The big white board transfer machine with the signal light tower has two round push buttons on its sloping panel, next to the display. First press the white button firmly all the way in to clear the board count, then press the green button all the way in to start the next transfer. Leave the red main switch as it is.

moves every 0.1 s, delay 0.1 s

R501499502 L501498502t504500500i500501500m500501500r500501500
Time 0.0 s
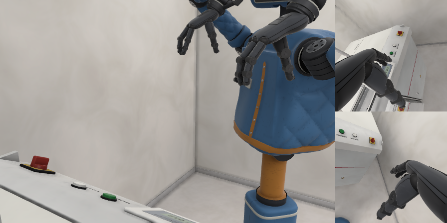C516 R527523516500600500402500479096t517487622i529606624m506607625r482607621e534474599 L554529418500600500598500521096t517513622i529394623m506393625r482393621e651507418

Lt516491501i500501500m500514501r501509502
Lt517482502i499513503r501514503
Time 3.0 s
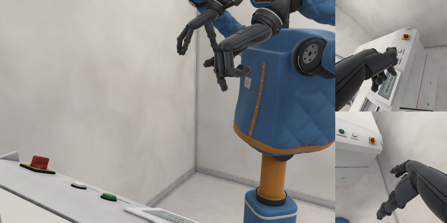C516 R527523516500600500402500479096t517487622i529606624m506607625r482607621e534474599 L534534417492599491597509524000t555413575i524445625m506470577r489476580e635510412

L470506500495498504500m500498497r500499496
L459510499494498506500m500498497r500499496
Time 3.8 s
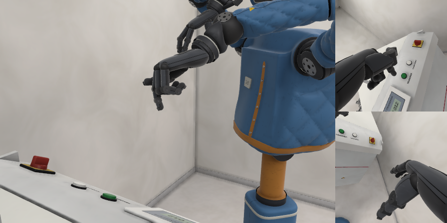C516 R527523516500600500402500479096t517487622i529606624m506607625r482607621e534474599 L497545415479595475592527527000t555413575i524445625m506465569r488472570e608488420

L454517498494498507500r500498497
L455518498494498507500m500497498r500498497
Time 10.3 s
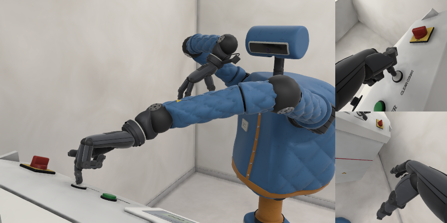C516 R528568517500600500402500479096t517487622i529606624m506607625r482607621e528526596 L454583404463581455582551525000t555413575i524447624m506460564r487462559e569543433

Li501493502
hold
L500509498i500495502
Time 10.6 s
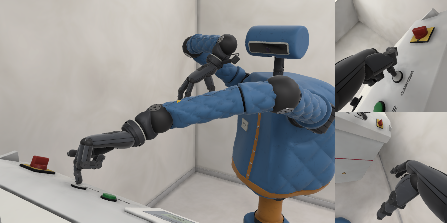C516 R527568517500600500402500479096t517487622i529606624m506607625r482607621e527527596 L454583404463581455582551525000t555413575i524446623m506460564r487462559e568543433

L503499503i500497502
L507489507i500499501
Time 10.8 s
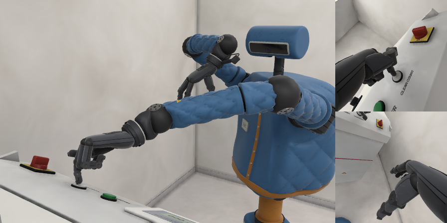C516 R527568516500600500402500479096t517487622i529606624m506607625r482607621e527527596 L454583404464582455583550525000t555413575i524444624m506460564r487462559e569542433

L513480507i500500501
L522478504
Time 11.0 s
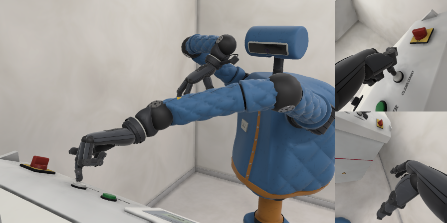C516 R526568516501600500402501479096t517487622i529606624m506607625r482607621e527527596 L456580405465582455583550525000t555413575i524444625m506460564r487462559e572539433

R505498503 L531482496
L535489487i500501499
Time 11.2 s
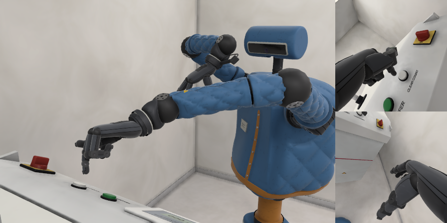C516 R527568516500600500402500479096t517487622i529606624m506607625r482607621e527526596 L460577405465582455583550525000t555413575i524444625m506460564r487462559e574538431

L534499480
L529505478
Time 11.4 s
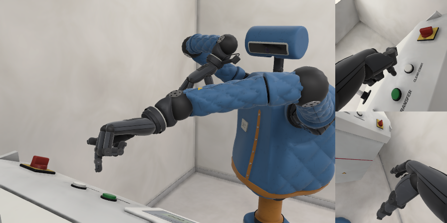C516 R527568516500600500402500479096t517487622i529606624m506607625r482607621e528526596 L470576400464582455583550525000t555413575i524445624m506460564r487462559e585537425

L518510483
L508511489
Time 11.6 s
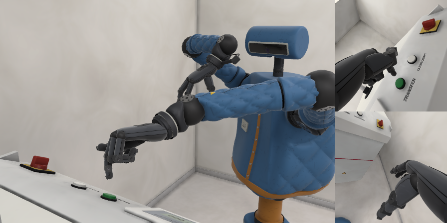C516 R527568516500600500402500479096t517487622i529606623m506607625r482607621e528526596 L474577396465582455583550525000t555413575i524445624m506460564r487462559e588538423

L502510494
L499508496
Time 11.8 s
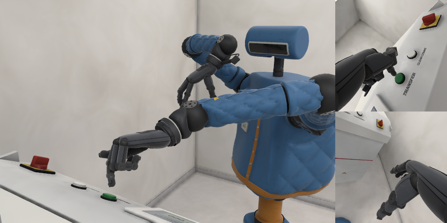C516 R527568516500600500402500479096t517487622i529606624m506607625r482607621e527526597 L474580394465582455583550525000t555413575i524445624m506460564r487462559e590540421

L498507497
L498507498
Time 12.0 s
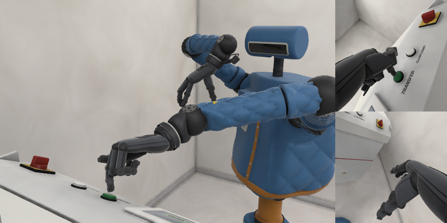C516 R527568516500600500402500479096t517487622i529606624m506607625r482607621e527526597 L474582393465582455583550525000t555413575i524445624m506460564r487462559e589541421

L499506498
L499507498i500498501
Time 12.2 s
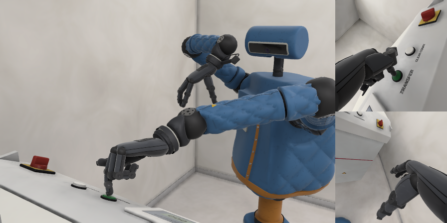C516 R527568516500600500402500479096t517487622i529606624m506607625r482607621e527526596 L473583392464582455583550525000t555413575i524446624m506460564r487462559e588542421

hold
L500507498i500497502
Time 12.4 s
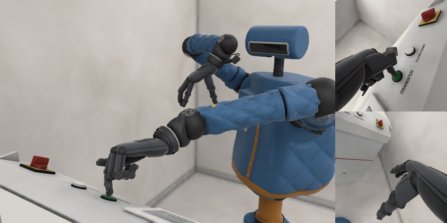C516 R528568517500600500402500479096t517487622i529606624m506607625r482607621e528526596 L473583392464581455583551525000t555413575i524447624m506460564r487462559e588542421

Li500496502
L500507498500499499500i501494502
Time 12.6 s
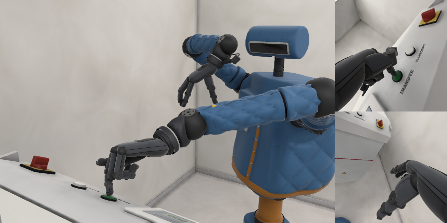C516 R527568516500600500402500479096t517487622i529606624m506607625r482607621e527527596 L473583392464581455582551525000t555413575i524447624m506460564r487462559e588542421

Li501491502
Li501490502
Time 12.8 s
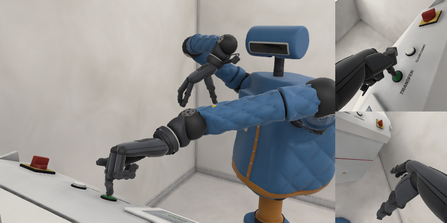C516 R527568516500600500402500479096t517487622i529606624m506607625r482607621e527527596 L473583392464581455582551525000t555413575i524447624m506460564r487462559e588542421

L500505499t505506507i502484501m500504515r501504514
L503492504t506523525i502476501m500484551r500488549
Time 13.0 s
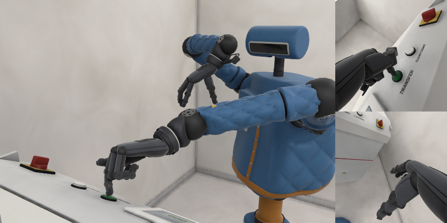C516 R527568516500600500402500479096t517487622i529606624m506607625r482607621e527527596 L473584392464582455582551526000t556414576i524445624m506461567r487464562e588542421

L507476510t491546541i503469499m500462557r497458559
L510457515t461566541i503471497m500460540r497452545
